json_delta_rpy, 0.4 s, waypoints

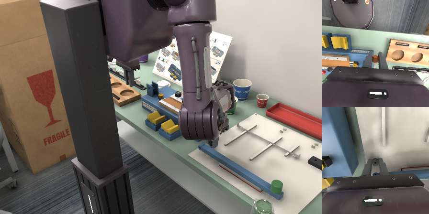R 285 -129 24, 0 0 -100, -6 -100 0, 21. L 249 295 141, 0 0 -100, 5 100 0, 17. Base. Camera -478 -742 779, 56 65 -52, 73 -68 -6

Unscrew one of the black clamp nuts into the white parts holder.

{"right": {"position": {"x": -0.7, "y": -0.1, "z": -2.5}, "grip": 0.00}, "left": {"rotation": {"roll": 0.1, "pitch": -0.1, "yaw": 0.0}, "grip": 0.00}}
